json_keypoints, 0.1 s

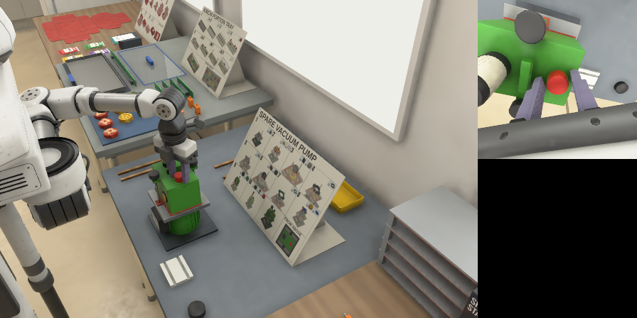R 538 138 228, -1 0 -100, 47 -88 0, 37. Base. Camera 279 -741 953, 36 71 -60, 88 -47 -3
{"arm": {"points": [539.3, 138.9, 348.1, 525.1, 163.6, 228.1, 551.8, 113.1, 228.2]}, "base": [0.0, 0.0, 0.000]}

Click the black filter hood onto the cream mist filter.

{"arm": {"points": [539.2, 139.0, 355.1, 525.1, 163.6, 235.1, 551.8, 113.1, 235.1]}, "base": [0.0, 0.1, 0.000]}
